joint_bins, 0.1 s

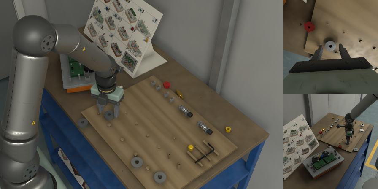R joints -13 17 5 126 -3 37 -10, 416 116 43, 0 0 -100, 50 -87 0, 54. Torso joints 510. Base. Camera -39 -680 1040, 43 56 -71, 80 -61 0

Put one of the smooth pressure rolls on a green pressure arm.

128 131 128 129 128 125 128 125 128 128 128 128
